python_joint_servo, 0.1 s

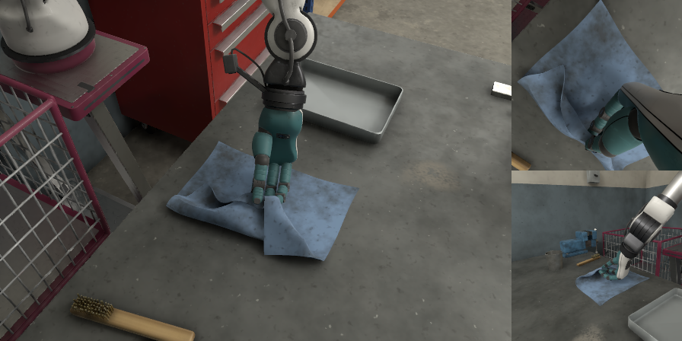R joints 54 48 -42 115 -15 19 -86, 143 -634 48, -91 -28 -31, 29 9 -95, 0, tips 17 38 125, 22 51 126, 4 53 126, -13 47 121. Camera -225 -827 578, 58 32 -75, 47 -88 0
arm.servo_j([0.949, 0.838, -0.728, 2.005, -0.266, 0.327, -1.506])
arm.gripper.move(0.000)
arm.move_thumb(0.017, 0.038, 0.125)
arm.move_index(0.022, 0.051, 0.126)
arm.move_middle(0.004, 0.053, 0.126)
arm.move_ring(-0.013, 0.047, 0.121)

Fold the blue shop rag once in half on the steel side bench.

arm.servo_j([0.933, 0.840, -0.726, 2.001, -0.262, 0.342, -1.495])
arm.move_thumb(0.020, 0.074, 0.107)
arm.move_index(0.018, 0.031, 0.116)
arm.move_middle(0.005, 0.042, 0.120)
arm.move_ring(-0.012, 0.047, 0.121)
